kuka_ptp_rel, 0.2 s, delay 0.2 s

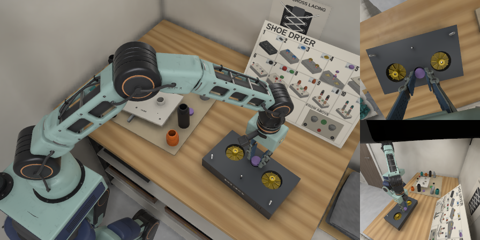R joints 49 46 -2 76 2 59 -39, 411 -459 876, 0 1 -100, 22 98 1, 29. Torso joints 305. Base. Camera -115 -528 1746, 49 33 -81, 52 -86 -4

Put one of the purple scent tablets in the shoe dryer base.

PTP_REL {A1 0.01, A2 0.06, A3 0.00, A4 -0.04, A5 0.00, A6 -0.01, A7 -0.01}
GRIP(21.2)
